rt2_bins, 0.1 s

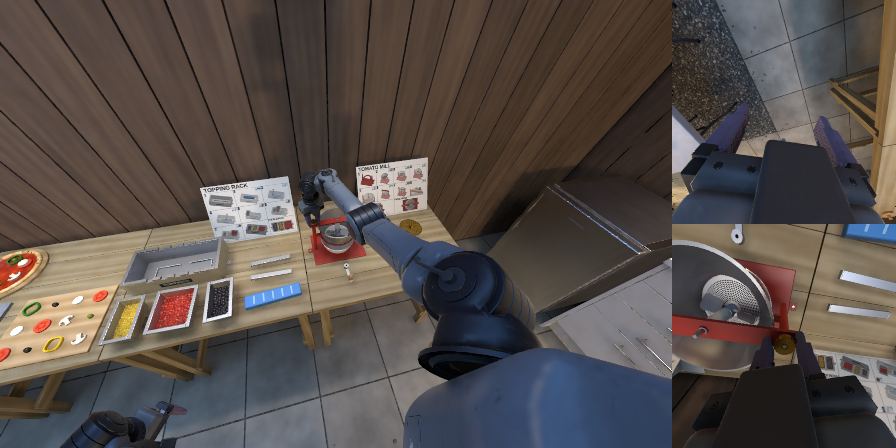R 467 -696 1019, 0 0 -100, 65 76 0, 33. L 569 59 1015, 0 0 -100, 0 -100 0, 94. Base. Head -74 48. Camera 182 -76 1749, 19 -64 -74, -96 -28 0

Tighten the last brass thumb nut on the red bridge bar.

0 128 128 128 128 128 128 179 128 128 128 128 128 128 0 128 128 128 128 128
